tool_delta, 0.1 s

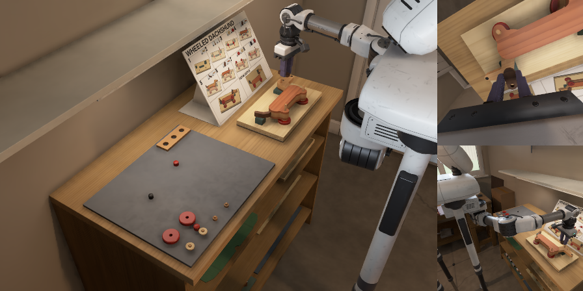R 243 829 1429, 0 100 0, -68 -1 -73, 25. Base. Camera 956, -1 64 77, 100 1 0

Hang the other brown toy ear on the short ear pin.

R500498512500500500490
